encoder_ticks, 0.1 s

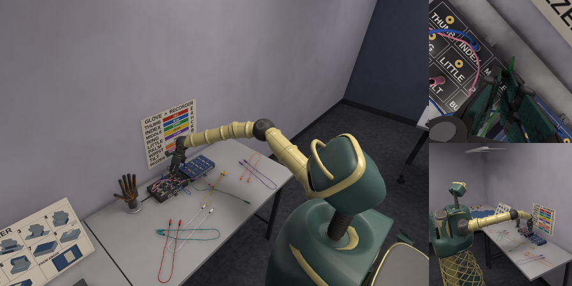R joints 104 19 50 63 -60 -48 1, 1013 -105 95, 26 17 -95, 54 -84 0, 11. Torso joints 654. Base. Camera -9 565 1152, 58 -58 -58, -70 -72 3
3226,2261,2613,2768,1363,1507,2056,11,654,0,0,2048

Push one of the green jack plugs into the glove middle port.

3223,2258,2613,2764,1363,1508,2055,0,654,0,0,2048
